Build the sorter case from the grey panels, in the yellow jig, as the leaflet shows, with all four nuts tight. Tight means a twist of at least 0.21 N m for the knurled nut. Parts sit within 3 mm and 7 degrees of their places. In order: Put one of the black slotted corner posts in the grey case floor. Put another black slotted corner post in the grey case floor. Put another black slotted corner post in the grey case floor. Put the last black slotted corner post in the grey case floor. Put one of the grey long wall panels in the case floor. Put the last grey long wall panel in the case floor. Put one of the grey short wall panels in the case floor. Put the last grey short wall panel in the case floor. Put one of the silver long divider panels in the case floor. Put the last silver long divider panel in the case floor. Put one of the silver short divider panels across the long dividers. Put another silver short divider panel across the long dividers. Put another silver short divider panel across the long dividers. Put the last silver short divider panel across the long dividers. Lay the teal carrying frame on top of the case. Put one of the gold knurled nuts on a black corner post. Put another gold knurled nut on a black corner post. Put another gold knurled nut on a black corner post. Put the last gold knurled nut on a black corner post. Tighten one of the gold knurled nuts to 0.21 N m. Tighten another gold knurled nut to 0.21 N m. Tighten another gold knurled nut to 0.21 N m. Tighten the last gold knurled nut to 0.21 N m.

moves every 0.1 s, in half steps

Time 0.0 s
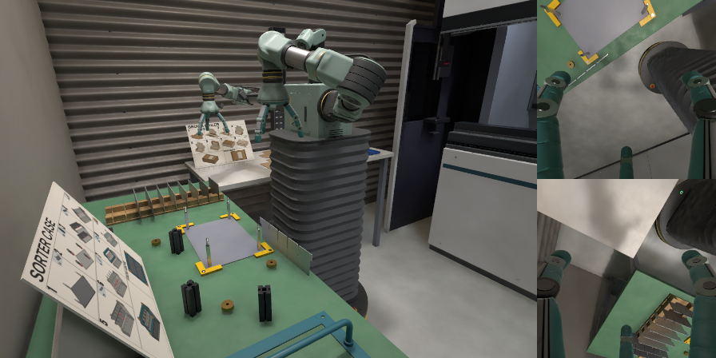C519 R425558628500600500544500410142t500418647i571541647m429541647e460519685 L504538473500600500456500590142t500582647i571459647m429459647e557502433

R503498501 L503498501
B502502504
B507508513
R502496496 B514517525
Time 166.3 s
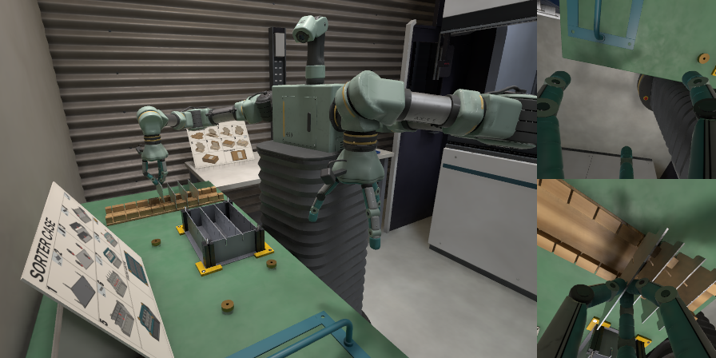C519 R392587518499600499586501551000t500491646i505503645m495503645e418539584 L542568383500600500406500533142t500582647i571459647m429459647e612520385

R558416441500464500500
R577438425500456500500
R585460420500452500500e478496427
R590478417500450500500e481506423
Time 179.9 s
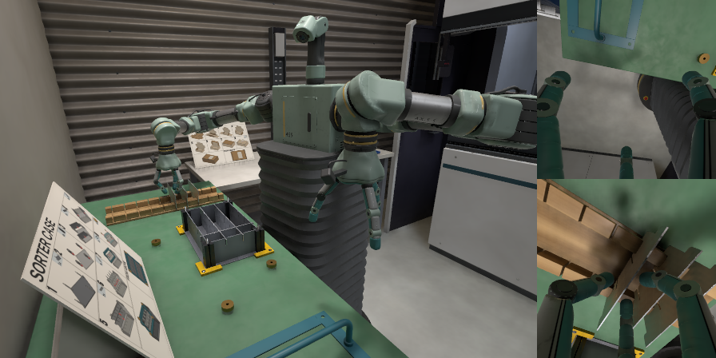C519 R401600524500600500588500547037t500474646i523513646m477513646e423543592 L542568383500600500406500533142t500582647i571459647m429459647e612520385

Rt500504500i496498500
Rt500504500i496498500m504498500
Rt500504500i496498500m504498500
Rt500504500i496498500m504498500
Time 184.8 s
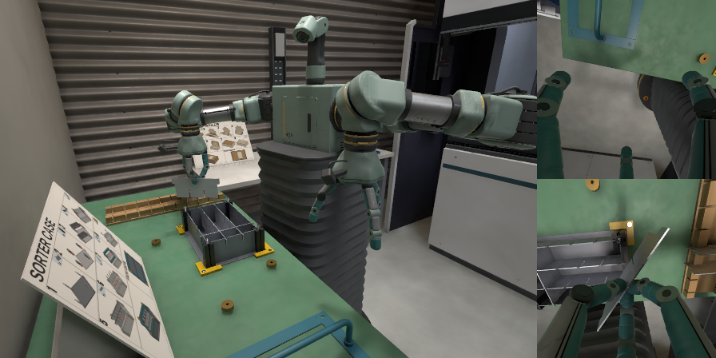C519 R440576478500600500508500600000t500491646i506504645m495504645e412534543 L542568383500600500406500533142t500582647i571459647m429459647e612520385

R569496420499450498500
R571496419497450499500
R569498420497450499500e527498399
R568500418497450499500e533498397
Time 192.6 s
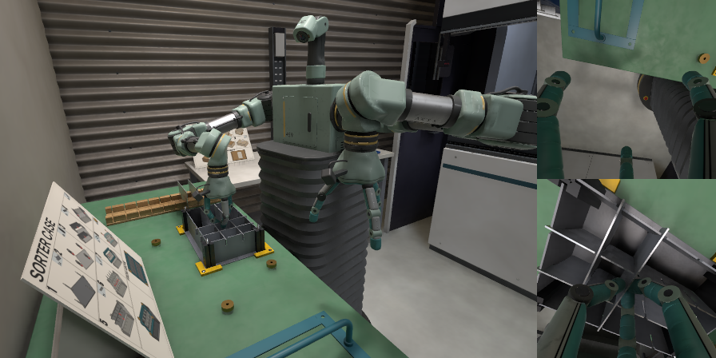C519 R463601450500600497452502588003t500489646i507506646m494506646e424548510 L543568383500600500406500533142t500582647i571459647m429459647e612520385

Rt500497499i503501499m497501499
Rt500498500
Rm497500500
Ri503500501m497500501
R500494504
R501484506m496500501
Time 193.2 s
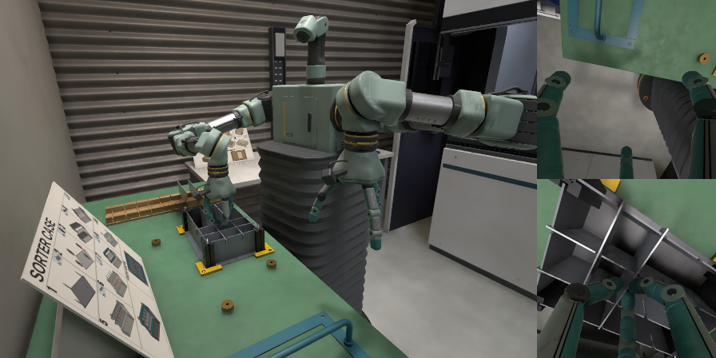C519 R463601450500600497452502588007t500487646i509507644m493507645e424548510 L543568383500600500406500533142t500582647i571459647m429459647e612520385

R498460513500504500500i503500501m496500501
R492438521500512500500i501500501
R473434541500524500500t500499500m498501500
R457448565500536500500i501501501m499501501
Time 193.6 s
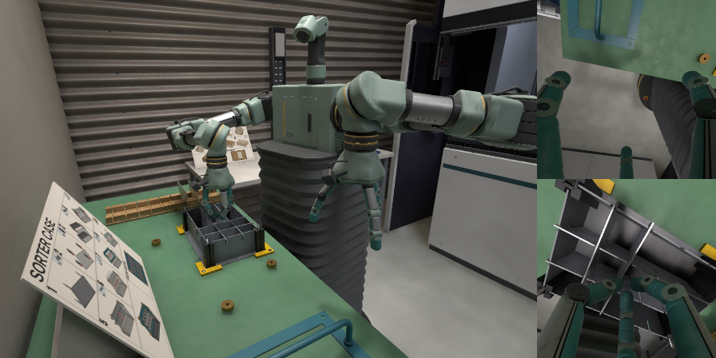C519 R462593452500600497457502590011t500487646i511507646m489507646e422543512 L543568383500600500406500533142t500582647i571459647m429459647e612520385

R446468582500544500500m499501501
R444480591500548500500t500499501e467504591
R444488591502548499500i501500500m499500500e473510592
R446492590503548501500
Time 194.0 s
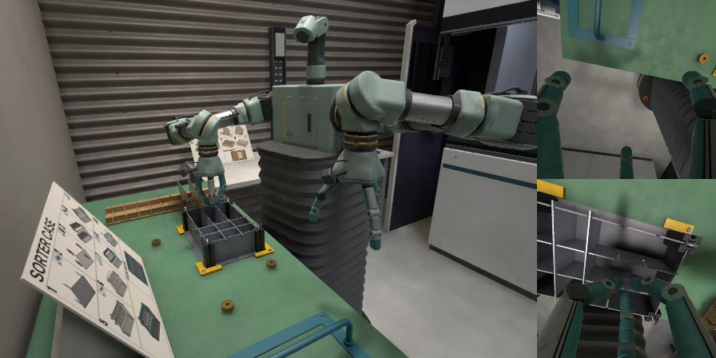C519 R453589465499600497481503598013t500486647i512507646m488508647e416542526 L542568383500600500406500533142t500582647i571459647m429459647e612520385

R446496590503550501500
R446496590503550501500
R445498592500550500500
R443498593500548500500
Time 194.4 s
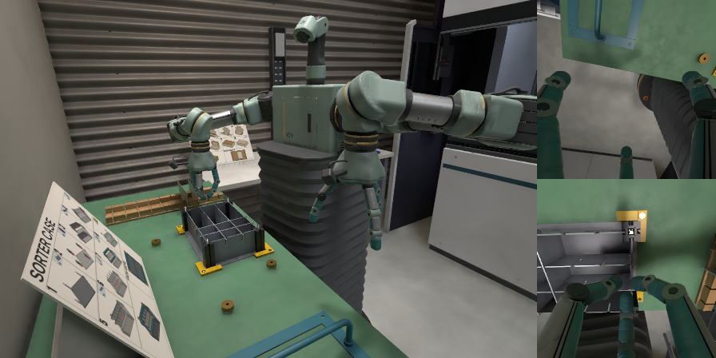C519 R444589479499600499509501600014t500485647i513507646m487507646e413543542 L543568383500600500406500533142t500582647i571459647m429459647e612520385

R442498594500548500500
R442498592502548499500
R443498589502550499500
R442498587502550499500e515502600
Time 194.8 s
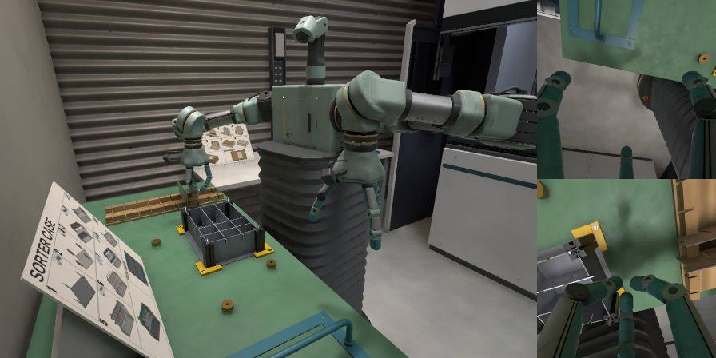C519 R434589494499600499535501593014t500485647i513507646m487507646e413543561 L543568383500600500406500533142t500582647i571459647m429459647e612520385

R443498589500550500500
R443496589500548500500
R443498589500548500500
R443498589502548499500
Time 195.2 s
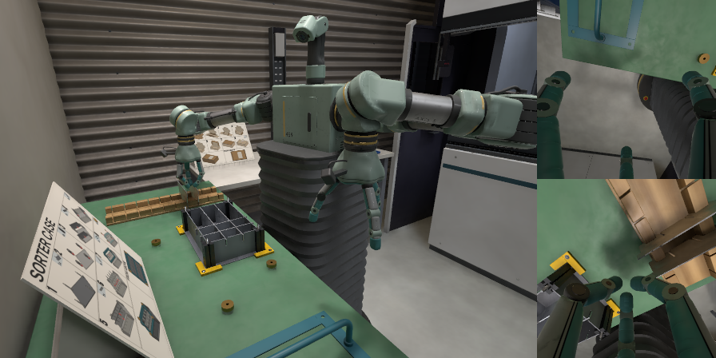C519 R424589508499600499560501580014t500485647i513507646m487507646e417543578 L542568383500600500406500533142t500582647i571459647m429459647e612520385

R442500587502550499500
R444502586500548500500
R449506579500544500500
R455512570500538500500
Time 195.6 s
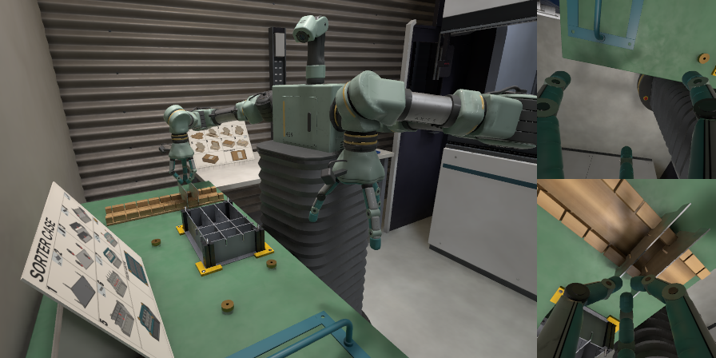C519 R415589522500600500579500561014t500485647i513507646m487507646e422540592 L542568383500600500406500533142t500582647i571459647m429459647e612520385

R467518554500530500500
R478522538500522500500
R490516522
R495508512501506502500
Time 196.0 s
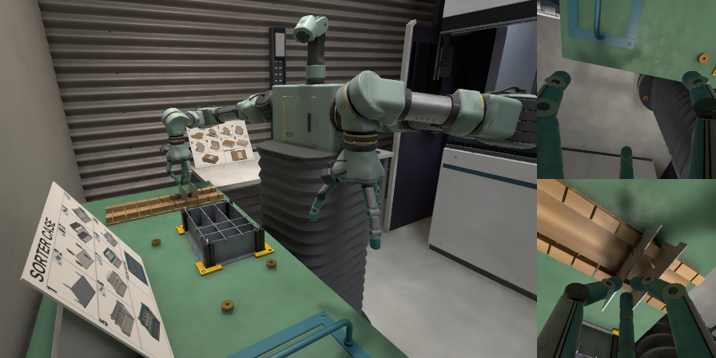C519 R410593529500600500587500549014t500485647i513507646m487507646e426539598 L542568383500600500406500533142t500582647i571459647m429459647e612520385

hold
hold
hold
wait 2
R502500499
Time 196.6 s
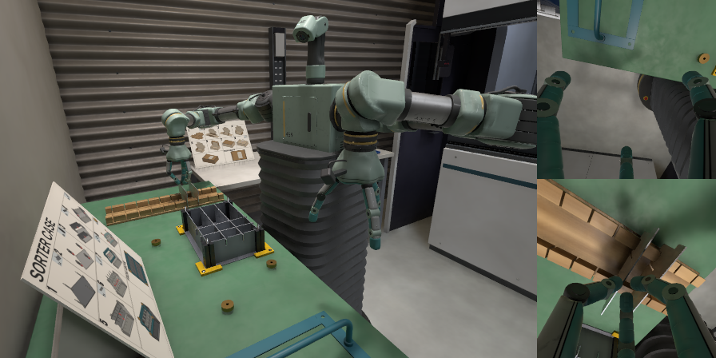C519 R410593530499600500588500548014t500485647i513507646m487507646e426539599 L542568383500600500406500533142t500582647i571459647m429459647e612520385

hold
hold
R502498499
hold
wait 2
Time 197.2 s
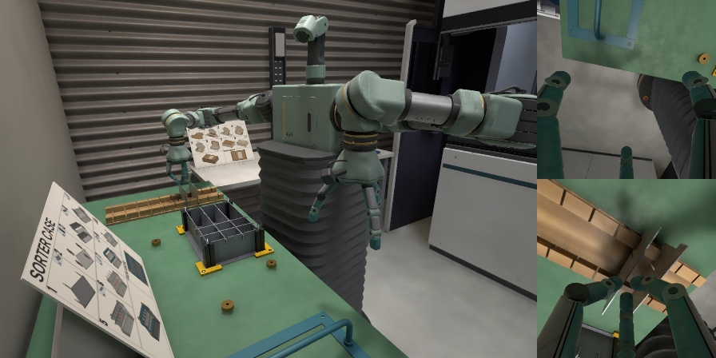C519 R410593529499600500587500548014t500485647i513507646m487507646e426539598 L542568383500600500406500533142t500582647i571459647m429459647e612520385

R502508503t500492499i507504500m494504500
R505518504499502498500t500488499i511506500m490506500
R506526506t500489500
R505528504
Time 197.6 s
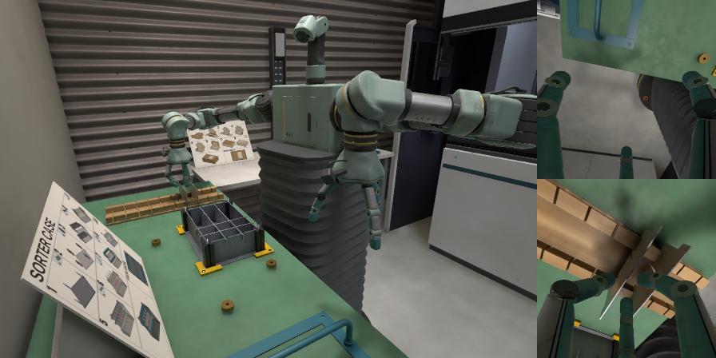C519 R410596530500600500588500548035t500474646i522512646m479512646e426540599 L542568383500600500406500533142t500582647i571459647m429459647e612520385

R502526503
R502522503
R502514503498500501500
hold
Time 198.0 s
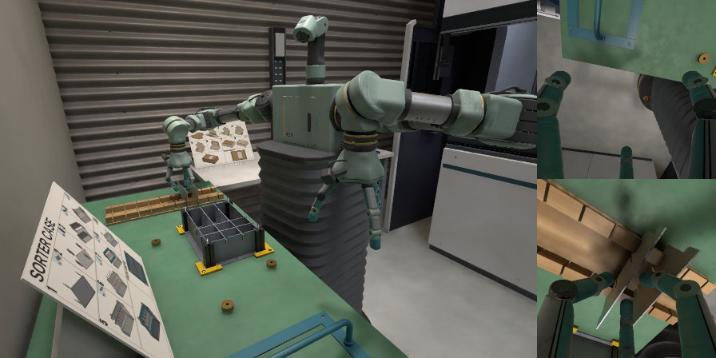C519 R410600530500600500588500548038t500473647i523513646m477513646e427541599 L542568383500600500406500533142t500582647i571459647m429459647e612520385

hold
hold
hold
Rt500505500i496498500m504498500
hold
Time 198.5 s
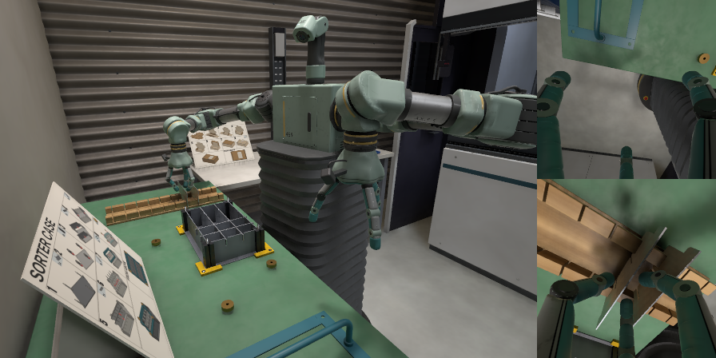C519 R410600530500600499588500548034t500475647i522512646m479513646e427541599 L542568383500600500406500533142t500582647i571459647m429459647e612520385

Rt500505500m504498500
Rt500505500i496498500m504497500
Rt500505500i496498500m504497500
Rt500505500i496498500m504497500
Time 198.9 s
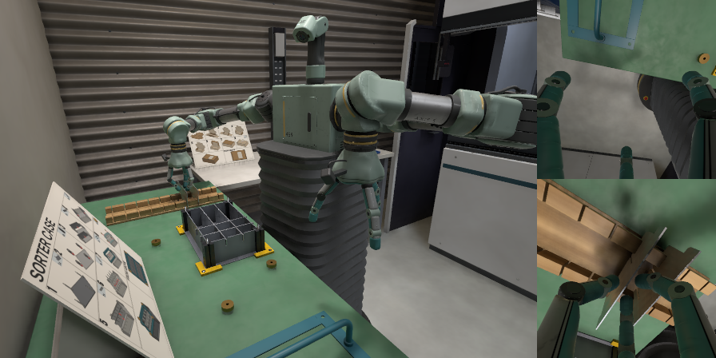C519 R410600530500600499588500548023t500482647i517510646m483510647e427541599 L542568383500600500406500533142t500582647i571459647m429459647e612520385

Rt500505500i496498500m504498500
Rt500505500i496498500m504498500
Rt500505500i496498500m504498500
Rt500505500i496498500m504498500
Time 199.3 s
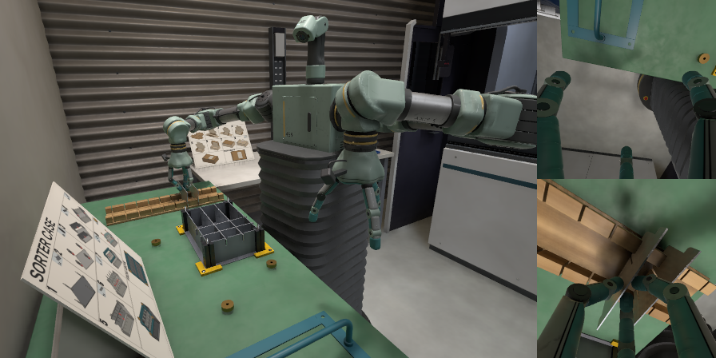C519 R410600530500600499588500548012t500488647i513508646m487507647e427541599 L542568383500600500406500533142t500582647i571459647m429459647e612520385

Rt500505500i496498500m504497500
Rt500501500i496498500m504497500
Ri496497500m505497500
Ri496497500m505497499
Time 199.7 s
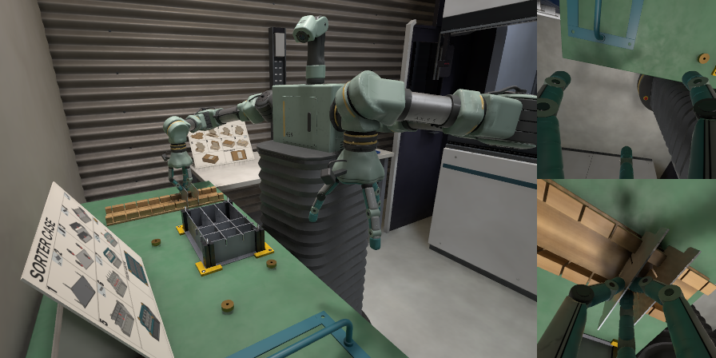C519 R410600530500600499588500548005t500489647i509505647m492505647e427541599 L542568383500600500406500533142t500582647i571459647m429459647e612520385

Ri496497500m506497499
Ri495497500
Rt500505498i495497497m505497497
Rt500512494i487493491m512492491
Rt500518490i481489484m520488484
Rt500518490i480488484m521488484
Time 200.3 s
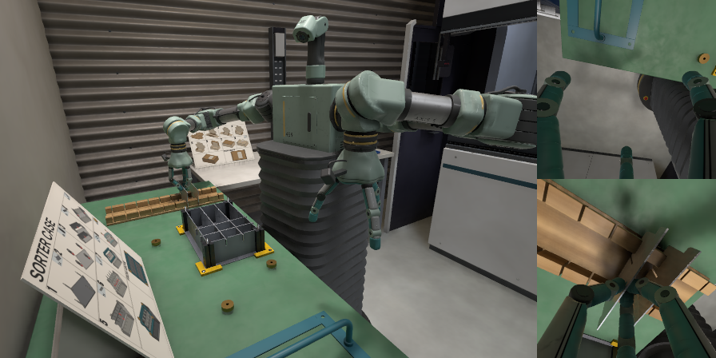C519 R410600530500600499588500548000t500490646i506503646m495503646e427541599 L542568383500600500406500533142t500582647i571459647m429459647e612520385

hold
hold
Rt500517490
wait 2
R501486502
R501478502
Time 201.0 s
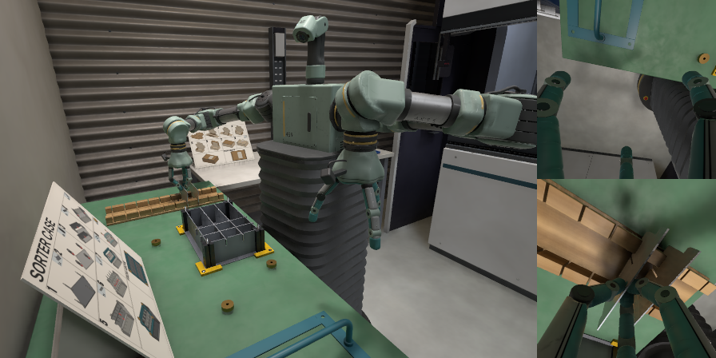C519 R410600530500600499588500548000t500491646i506503646m495503646e427541599 L542568383500600500406500533142t500582647i571459647m429459647e612520385

R501466502
R502456499
R504428495500492500500
R511404487500484500500
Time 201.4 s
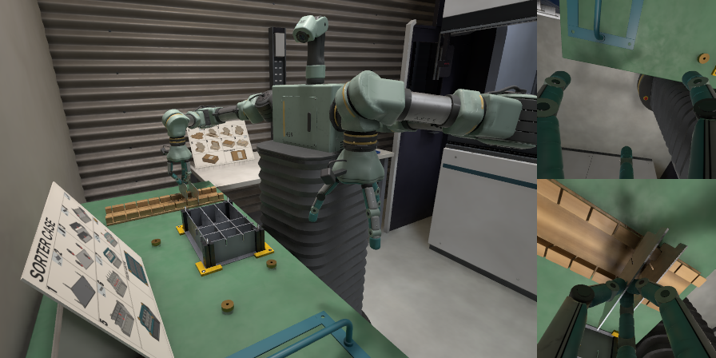C519 R410592530500600499587500549000t500491646i506503646m495503646e426539599 L542568383500600500406500533142t500582647i571459647m429459647e612520385

R523400468500472500500
R537412448500462500500
R547436433500454500500
R550458427500452500500
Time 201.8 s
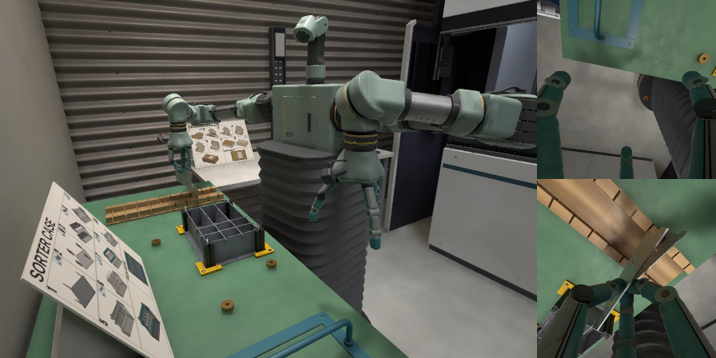C519 R416579521500600499575501566000t500491646i506503646m495503646e422535592 L542568383500600500406500533142t500582647i571459647m429459647e612520385

R551474424500450500500
R552484423500450500500
R552490423500450500500
R555494424500450500500
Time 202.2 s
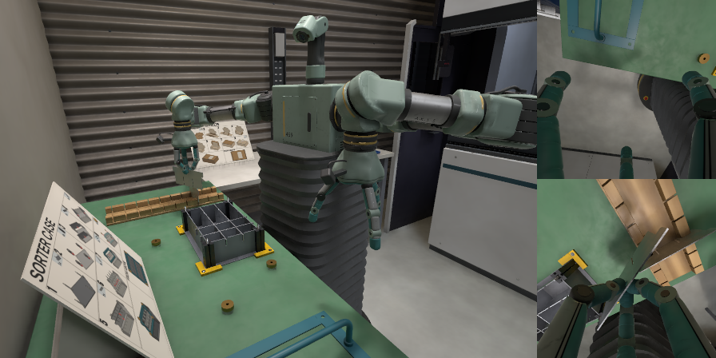C519 R424576508500600500553500585000t500491646i506503646m495503646e416535578 L542568383500600500406500533142t500582647i571459647m429459647e612520385

R555496424500452500500
R555498424500452500500
R553496425500452500500
R552494426500450500500e490504399
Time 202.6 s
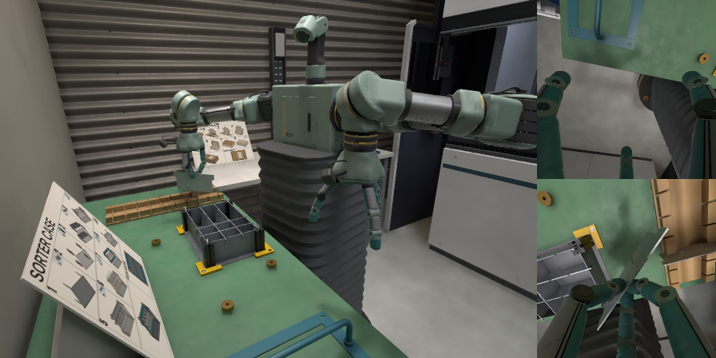C519 R433576496500600500528500596000t500491646i506503646m495503646e412535563 L542568383500600500406500533142t500582647i571459647m429459647e612520385

R552494426500450500500e495502396
R551496424497450499500e500502398
R552496423497452499500
R552496423497452499500
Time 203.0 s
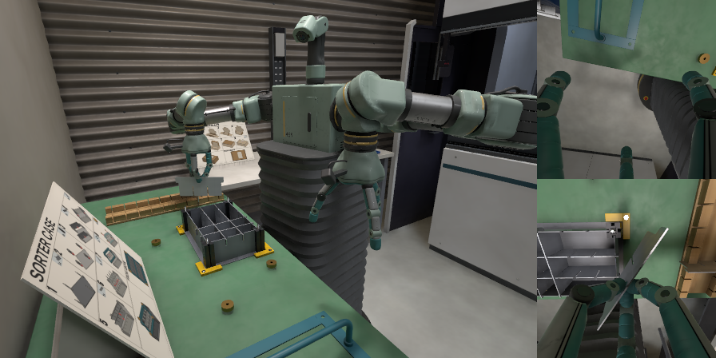C519 R442576483500600500501500600000t500491646i506503646m495503646e412536546 L542568383500600500406500533142t500582647i571459647m429459647e612520385

R552496426498452501500
R552496426498450501500
R553500428500450500500
R554500429500452500500
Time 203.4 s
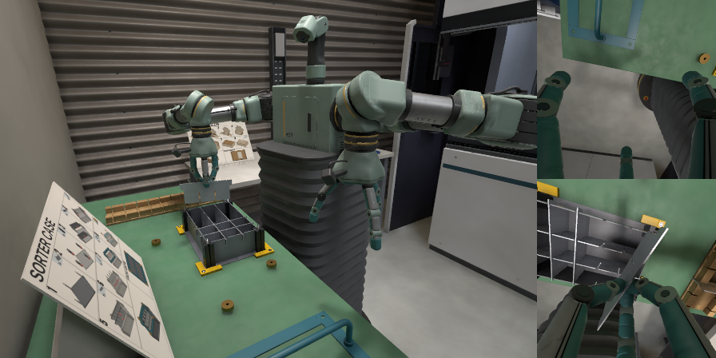C519 R450576470500600500473500596000t500491646i506503646m495503646e414533531 L543568383500600500406500533142t500582647i571459647m429459647e612520385

R549508437500456500500
R540514446498464501500
R527522463497474499500
R516526479497484499500
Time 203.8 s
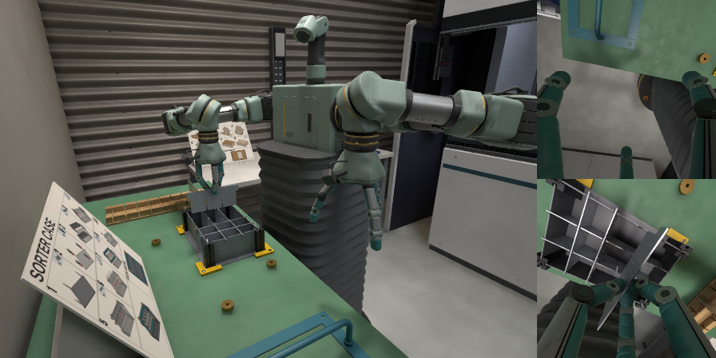C519 R457579461500600500454500589000t500491646i506503646m495503646e417533519 L543568383500600500406500533142t500582647i571459647m429459647e612520385

R508522493
R503510498500496500500
R501502502500498500500
hold
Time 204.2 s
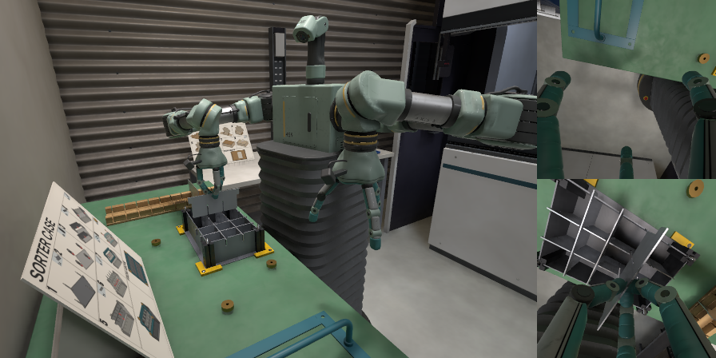C519 R457581460500600500452500588000t500491646i506503646m495503646e418535518 L542568383500600500406500533142t500582647i571459647m429459647e612520385

hold
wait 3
R499498505
hold
hold
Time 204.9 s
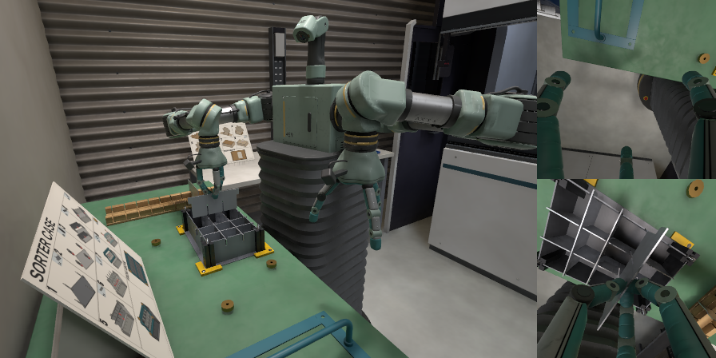C519 R457582461500600500452500588000t500491646i506503646m495503646e417535519 L543568383500600500406500533142t500582647i571459647m429459647e612520385

R500496504
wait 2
R502498503
R503502501
R504506500500502500500
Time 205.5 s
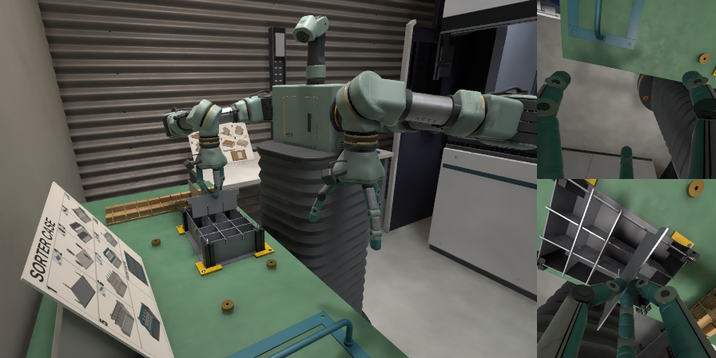C519 R457582461500600500452500588000t500491646i506503646m495503646e417535519 L543568383500600500406500533142t500582647i571459647m429459647e612520385

R504510500e504518495
R503512501
R501514502
R499512503
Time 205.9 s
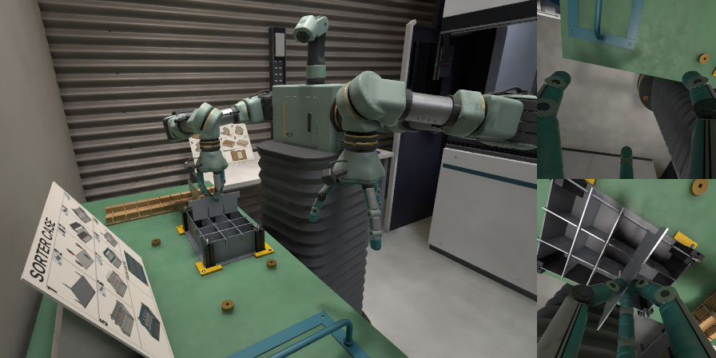C519 R457584460500600500453500588000t500491646i506503646m495503646e418537518 L543568383500600500406500533142t500582647i571459647m429459647e612520385

R499514503
R499512503
hold
hold
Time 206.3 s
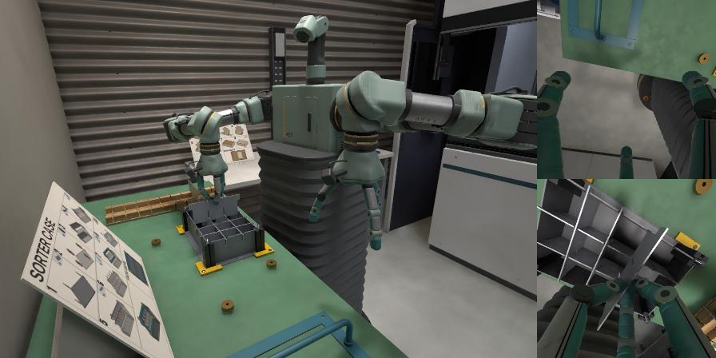C519 R457587460500600500453500588000t500491646i506503646m495503646e418539518 L543568383500600500406500533142t500582647i571459647m429459647e612520385

hold
R502498503
R502506503
R503516505499498498500
R502528503
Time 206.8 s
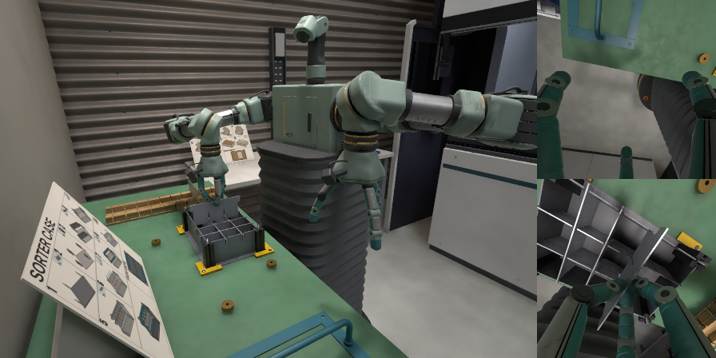C519 R457588460501600500452501588000t500491646i506503646m495503646e418540519 L543568383500600500406500533142t500582647i571459647m429459647e612520385

R500536504
R500534504
R500530504
R500524504
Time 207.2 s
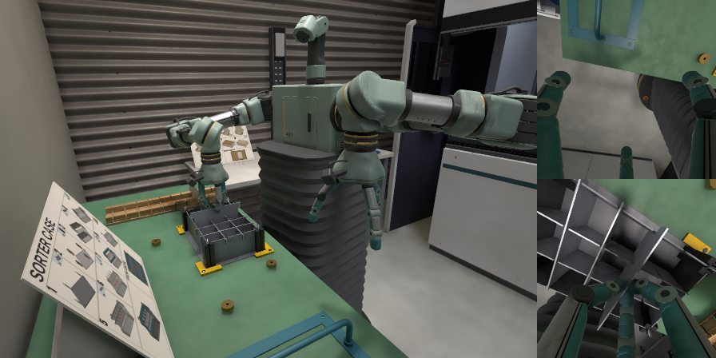C519 R457594461501600500452501588000t500491646i506503646m495503646e419544520 L543568383500600500406500533142t500582647i571459647m429459647e612520385

R500520504
R499518503
R501518502
R501520502
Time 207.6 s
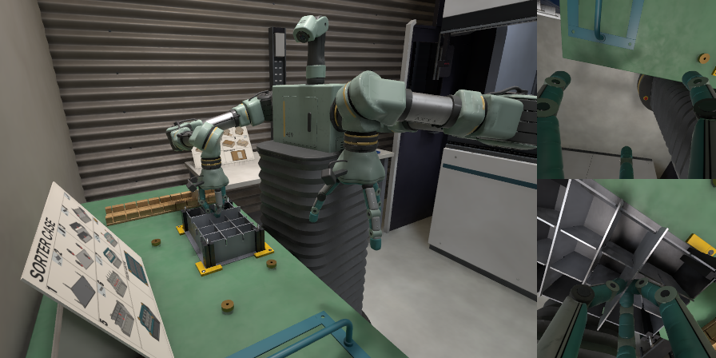C519 R457598461501600500452501588000t500491646i506503646m495503646e419546520 L543568383500600500406500533142t500582647i571459647m429459647e612520385

R502520503
R500518504
R499514503
hold
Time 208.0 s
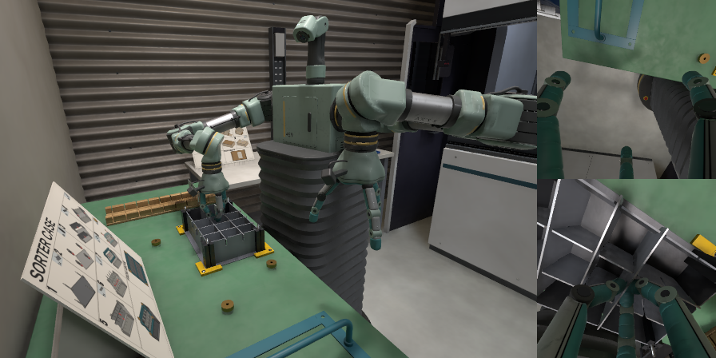C519 R457601461501600499452501588000t500491646i505503646m495503646e420548521 L543568383500600500406500533142t500582647i571459647m429459647e612520385

hold
hold
R499496503
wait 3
R501498502t500510495i488493492m513492492
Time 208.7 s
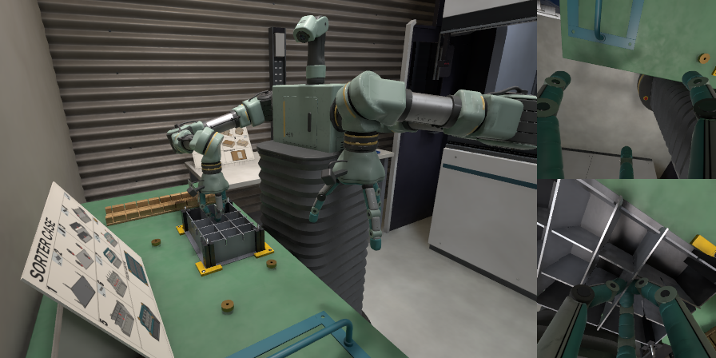C519 R457601461501600500452501588000t500491646i505503646m495503646e420548521 L543568383500600500406500533142t500582647i571459647m429459647e612520385

Rt500502499i498499499m502499499
Rt500499500i501501500m499501500
Rt500498500i502501500m498501500
Rt500497499i503501499m497501499
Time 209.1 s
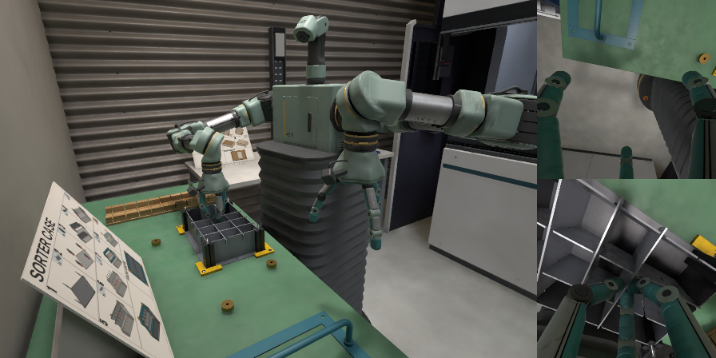C519 R457601460501600499452501588003t500488647i507505646m493505646e420548521 L543568383500600500406500533142t500582647i571459647m429459647e612520385

Rt500496500i505502500m494503500
Rt500496500i506503500m493503500
R500500504t500499500i507503501m492504501
R500496504i508504502m491504502
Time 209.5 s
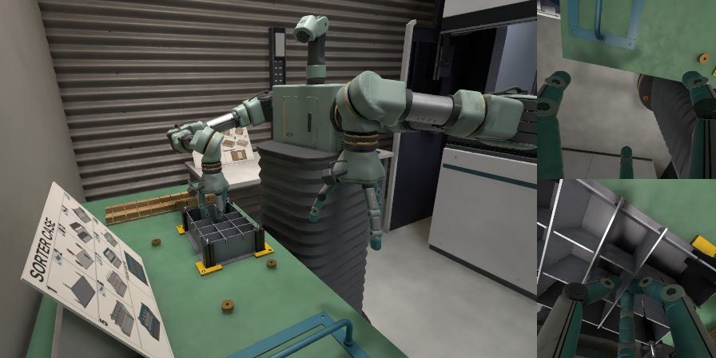C519 R457601460501600499452501588009t500485647i509506644m491506644e420548521 L543568383500600500406500533142t500582647i571459647m429459647e612520385

R500486504i509503503m491504503
R498470508500502500500i509503503m491503503
R495446515500508500500i508503503m492502503
R489432529500518500500i503501502m496501502
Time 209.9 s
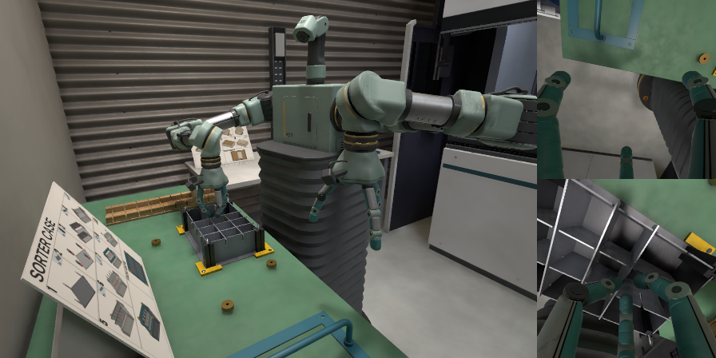C519 R457596461501600500454501589020t500485647i517509647m483509647e419546521 L542568383500600500406500533142t500582647i571459647m429459647e612520385

R480438549500530500500i497499500m502499500
R469454567500540500500m504498499
R465474578500546500500i496498499m504498499
R461484583500548500500m503499499
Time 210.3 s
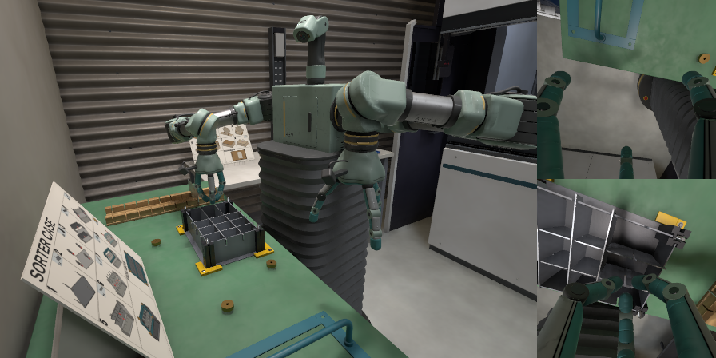C519 R452589471501600499474501597016t500485647i514508647m486508647e415542529 L543568383500600500406500533142t500582647i571459647m429459647e612520385

R461490583502548499500e488514586
R462494582502548499500e492514586
R462496582502548499500
R462498582500550500500
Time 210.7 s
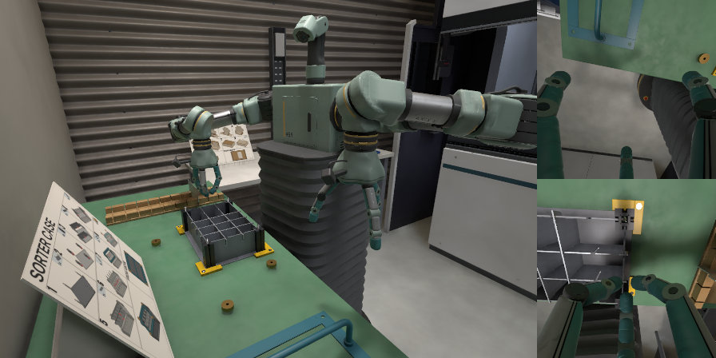C519 R445588484501600499502501600015t500485647i513507647m487508647e413543544 L543568383500600500406500533142t500582647i571459647m429459647e612520385

R461496583501550502500
R462496585501550502500
R460494586501548502500
R461496588500548500500
